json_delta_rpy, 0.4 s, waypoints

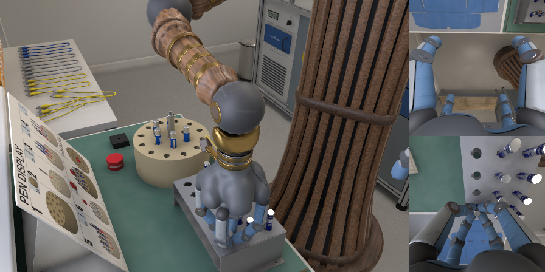R 780 -54 928, 0 0 -100, -19 98 0, 13, tips 0 -16 180, 17 0 179, 0 17 180, -16 0 179. L 701 295 1148, 0 0 -100, 20 -98 0, 195, tips 0 110 179, 110 0 179, 0 -110 179, -110 0 179. Camera 1229 142 1482, -72 -41 -56, -50 87 1

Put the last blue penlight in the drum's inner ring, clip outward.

{"right": {"position": {"x": -0.4, "y": 0.0, "z": 5.5}, "grip": 0.00, "thumb": {"thumb_x": 0.0, "thumb_y": 8.0, "thumb_z": -5.0}, "index": {"index_x": -11.0, "index_y": 0.0, "index_z": -7.0}, "middle": {"middle_x": 0.0, "middle_y": -13.4, "middle_z": -8.3}, "ring": {"ring_x": 12.3, "ring_y": 0.0, "ring_z": -7.5}}, "left": {"position": {"x": 0.1, "y": 0.1, "z": -0.1}, "rotation": {"roll": 0.1, "pitch": 0.0, "yaw": 0.0}}}
